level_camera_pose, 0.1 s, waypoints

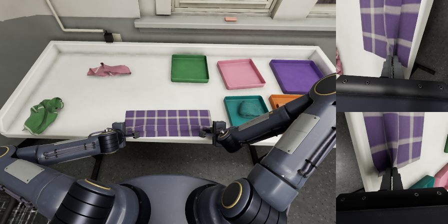R 229 722 375, -1 79 61, -1 -61 79, 2. L -219 723 370, -1 79 61, 1 61 -79, 3. Base. Head 0 56. Camera 747, 0 83 56, 100 0 0
R557681344499579561499439579002 L445681342499579561501561421003 B500500500 E500500

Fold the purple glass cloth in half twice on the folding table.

R557681344500579561499439579017 L445681342500579561501561421017 E496498
